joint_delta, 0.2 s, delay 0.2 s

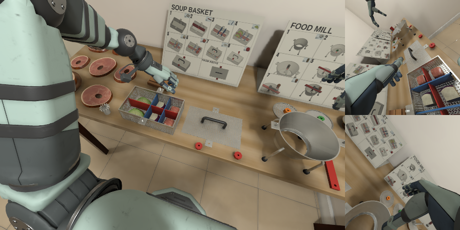R joints 170 35 23 107 44 -22 -30, 502 -287 257, 0 0 -100, 100 0 0, 81, tips 13 -10 103, 18 89 104, 3 89 105, -11 90 102. L joints 150 3 -22 107 -54 -29 -55, 467 183 136, -1 0 -100, -36 93 1, 0, tips 54 -80 67, 19 -68 88, 4 -71 94, -11 -66 89. Torso joints 679. Base. Head 19 56. Camera 121 23 539, 52 18 -84, 33 -95 0

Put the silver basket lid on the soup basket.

R501501500501500500500500t500500500 L525402591529609649714500t500500500i500500500m500500500r500500500 B500500500 E500500
